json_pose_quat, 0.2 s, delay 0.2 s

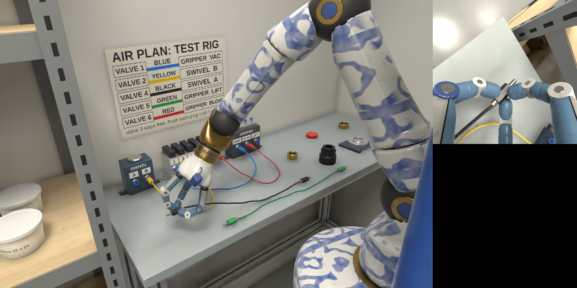R 390 351 79, -6 58 -81, 81 50 30, 12, tips 0 -15 132, 10 6 132, -12 8 133. Base. Camera -224 462 532, 85 -32 -41, -37 -93 -5
{"arm": {"position": [0.390, 0.351, 0.079], "rotation": [0.165, -0.429, -0.850, -0.260], "gripper": 0.012, "thumb": [0.000, -0.015, 0.132], "index": [0.010, 0.006, 0.132], "middle": [-0.012, 0.008, 0.133]}, "base": [0.000, 0.000, 0.000]}

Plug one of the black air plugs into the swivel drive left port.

{"arm": {"position": [0.425, 0.360, 0.162], "rotation": [0.077, -0.572, -0.756, -0.310], "gripper": 0.000, "thumb": [0.000, -0.011, 0.130], "index": [0.009, 0.005, 0.131], "middle": [-0.009, 0.003, 0.130]}}
